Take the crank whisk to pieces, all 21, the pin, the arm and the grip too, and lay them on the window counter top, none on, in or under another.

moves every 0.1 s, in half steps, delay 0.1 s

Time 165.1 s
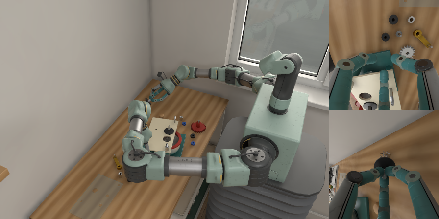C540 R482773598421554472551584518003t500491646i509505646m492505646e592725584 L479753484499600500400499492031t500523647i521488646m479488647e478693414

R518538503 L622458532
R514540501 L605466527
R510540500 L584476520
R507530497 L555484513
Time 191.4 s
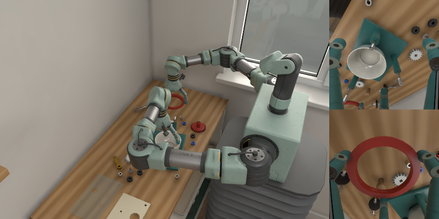C540 R512772591500600499535499406128t500428648i562535648m438535648e582700588 L497749501500600499434500425142t500582647i571459647m429459647e482697433

R508596544 L547480591502492500500
R506574524 L536484568
R503544507 L521490539
L511492516
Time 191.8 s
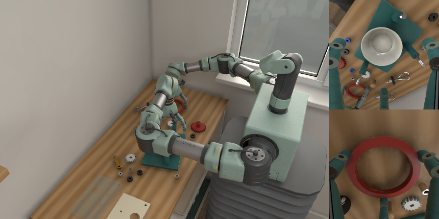C540 R513786598500600500535499406128t500428648i562535648m438535648e580707586 L503746514500600500436500423142t500582647i571459647m429459647e487695446

hold
hold
L502498498
Ri486495502
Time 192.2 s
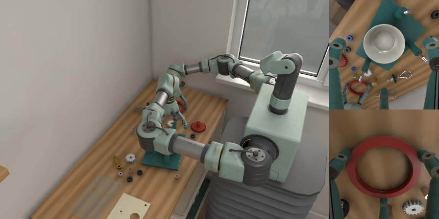C540 R512786597500600500535500406128t500428648i563535648m438535648e580708586 L503746515500600500436500423142t500582647i571459647m429459647e488695447

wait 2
L501498496
L499498494
hold
L499498494
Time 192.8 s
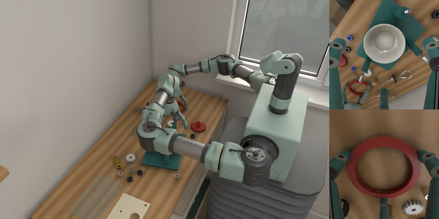C540 R513786598500600500535500406128t500428648i562535648m438535648e580708586 L503746515500600500436500423142t500582647i571459647m429459647e488695446

hold
hold
hold
Rt500504501i491497502m508495502 L503522496
Rt500501500i498499500m502499500 L503550496
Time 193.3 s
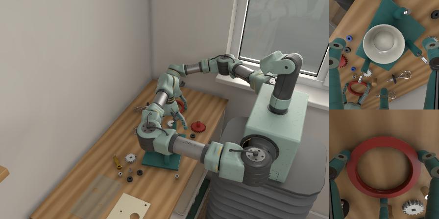C540 R513786598500600500535500406128t500428648i562535648m438535648e580708586 L503746515500600500436500423142t500582647i571459647m429459647e488695446

Rt500499500i501501500m499501500 L503582496
Rt500498500i502501500m498501500 L500600498
Rt500497500i503502500m497502500 L501604496
Rt500494500i504503501m496503501 L503598496
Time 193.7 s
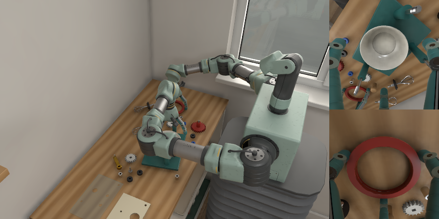C540 R512787598500600500535500406132t500426648i564537647m435536647e580708586 L503759515500600500436500423142t500582647i571459647m429459647e489705446

Rt500493499i505503500m494504500 L503576496
Rt500494499m495504499 L502552498t500495500i497502500m504502500
Rt500496499i502502499m496503499 L502528498t500488500i490506500m510506500
Rt500499500m498502499 Lt500488500
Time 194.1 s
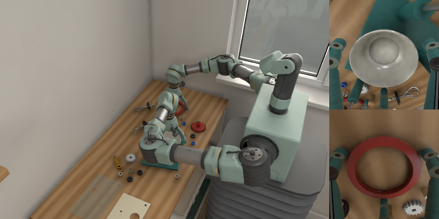C540 R513787598500600500535500406142t500418647i570540647m429541647e580708586 L503771515500600500436500423142t500579647i569460647m432460647e490712445

Rt500501500m500500499 L501504496t500490499i491505499m508505499
Rt500502500m503499500 L501500496t500494499i491505499m508505499
Rm502499500 Lt500500501i500501500m499500500
Ri500499500 Lt500502502i496503502m503502502
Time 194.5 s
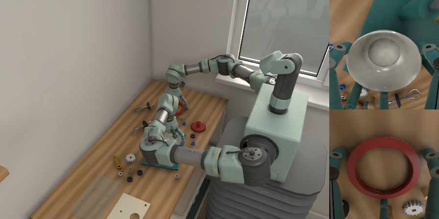C540 R513787598500600500535500406142t500419647i570541647m429541646e580708586 L503772515500600500436500423120t500568646i559465646m441466646e490713445

Lt500498503i491506503m508505503
Lt500495502i488507502m512507502
hold
Lm510505501
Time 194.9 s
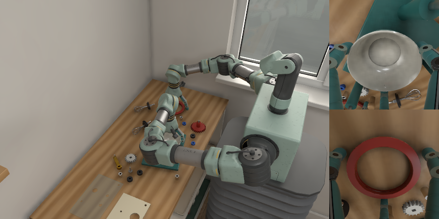C540 R513787598500600500535500406142t500419647i570540647m430541647e580708586 L503772515500600500436500423120t500570648i558466647m442467648e490712445

R501496496
R499496494
R500496492
hold
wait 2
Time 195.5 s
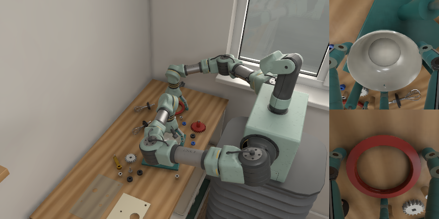C540 R512787597500600500535500406142t500419647i570540647m430541647e580708586 L503772515500600500436500423120t500570648i558466647m441467648e490712445

hold
R501472496 L501476496
R503444496 L501450496
R504406493 L500410498
R509380487 L502378498
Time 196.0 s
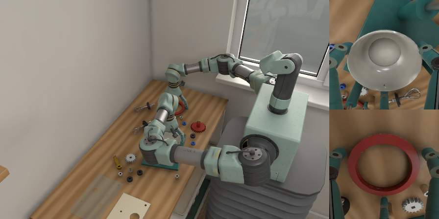C540 R512782597500600500535500406142t500419647i570540647m430541647e581704587 L503768515500600500436500423120t500570648i558466647m441467648e489709445

R512362482 L503356496
R514356480 L504348493e493408507
R512358478 L498352477e489406494
R512366478 L493362454e485412473
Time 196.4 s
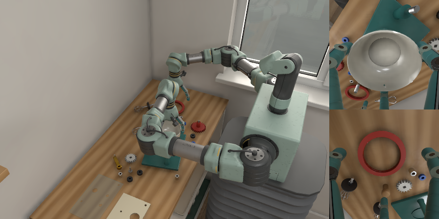C540 R514762595500600500535501406142t500419647i570540647m430541647e585692590 L503747515500600500436500423120t500570648i558466647m442467648e487694446

R510390480 L485386422
R509416483 L478412392
R506448489 L474444371
L470472360
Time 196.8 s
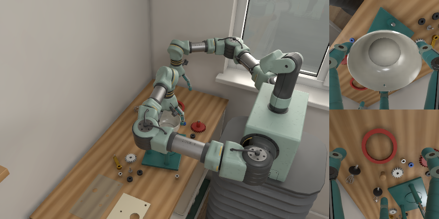C540 R515745593500600500535500406142t500419647i570540647m430541647e586684590 L501730503500600501436500423120t500570648i558466647m442467648e482684433

L471500358
L473526358
L475552367
L478572375
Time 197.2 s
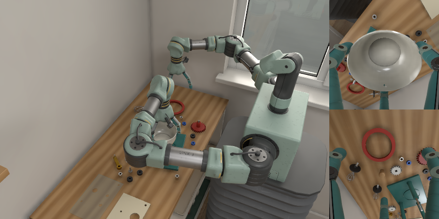C540 R515743592500600500535500406142t500419647i570540647m430541647e586684590 L496731481500600501436501423120t500570648i558466647m442467648e478687411

R503496496 L480594392
L483610409498498500500
L487626430
L491634451
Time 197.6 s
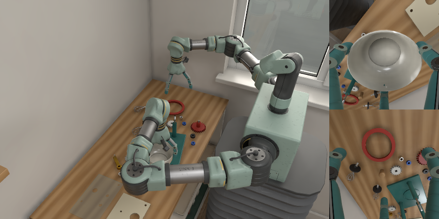C540 R515743592500600500535500406142t500419647i570540647m430541647e586684590 L492746465500600500437500423120t500570648i558466647m442467648e479698395

L496636471
L499630484i490507501
L502608492
L503584494t500496500i493505501m507504501
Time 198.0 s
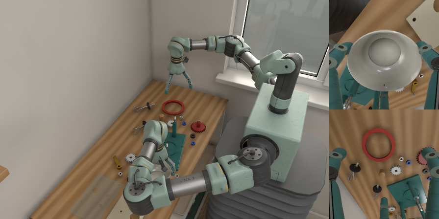C540 R515743592500600500535500406142t500419647i570540647m430541647e586684590 L491767460501600500437500422120t500570648i558467647m442467648e482711390

L503550496t500499500i497501500m502501500
Lt500501500i500499500m499499500
L502506498t500502500i502498500m498499500
Lt500503500i503498500m497498500
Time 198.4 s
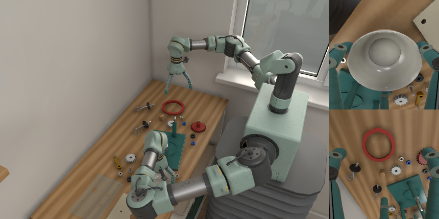C540 R515743592500600500535500406142t500419647i570540647m430541647e586684590 L491776460500600500437500422123t500572648i559466647m440466648e483715390

Lt500504500i503498500m496498500
Lt500506500i506496500m494496500
Li506496500m495496500
Lt500503499m496497499
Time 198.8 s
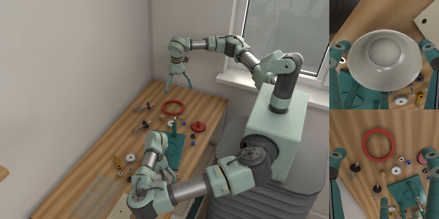C540 R515743592500600500535500406142t500419647i570540647m430541647e586684590 L491776460500600500437500422138t500578648i566462647m434462647e483715390

hold
hold
hold
L502470498
L503442496
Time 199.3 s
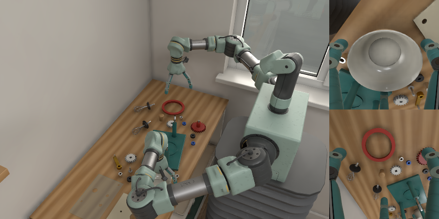C540 R515743592500600500535500406142t500419647i570540647m430541647e586684590 L491776460500600500437500422141t500579647i568461647m432461647e483715390

L514404492
L525380487
L538368481
L545370478
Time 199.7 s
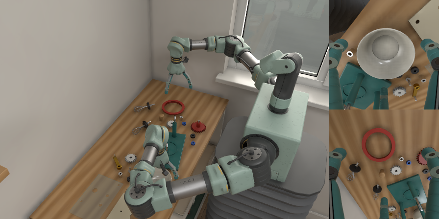C540 R515743592500600500535500406142t500419647i570540647m430541647e586684590 L493762459500600500437500422141t500579647i568461647m432461647e481705390

L543392478
L536418481
L523450486
hold
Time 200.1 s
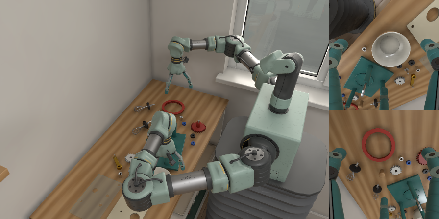C540 R515743592500600500535500406142t500419647i570540647m430541647e586684590 L499746456500600500437500422141t500579647i568461647m432461647e480697389

hold
hold
hold
hold
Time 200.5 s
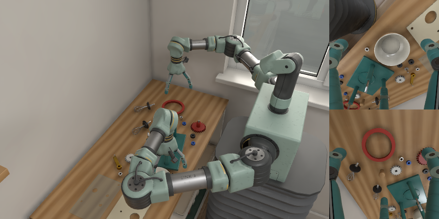C540 R515743592500600500535500406142t500419647i570540647m430541647e586684590 L500744456500600500437500422141t500579647i568461647m432461647e480696389

hold
hold
L502498498
hold
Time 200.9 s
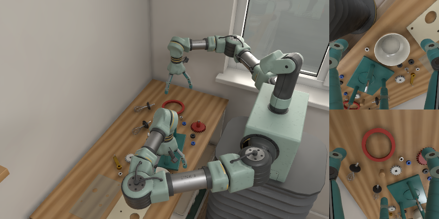C540 R515743592500600500535500406142t500419647i570540647m430541647e586684590 L500744456500600500437500422141t500579647i568461647m432461647e480696389

hold
hold
hold
hold
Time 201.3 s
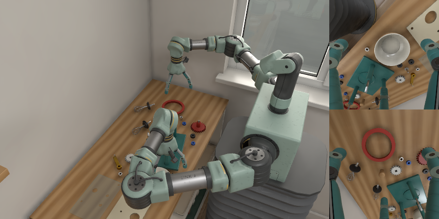C540 R515743592500600500535500406142t500419647i570540647m430541647e586684590 L500744456500600500437500422141t500579647i568461647m432461647e480696390

done
